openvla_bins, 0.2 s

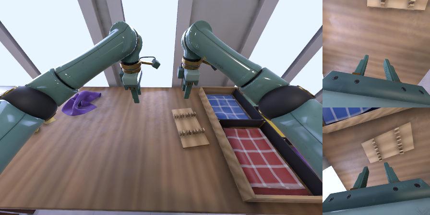R 109 -69 488, 0 69 72, -1 72 -69, 44. L -101 -48 466, 0 69 72, 0 72 -69, 44. Base. Head 0 42. Camera 447, 0 -74 -67

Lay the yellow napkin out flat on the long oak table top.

128 128 128 128 128 128 103 128 128 128 128 128 128 102 127 180 128 128 128
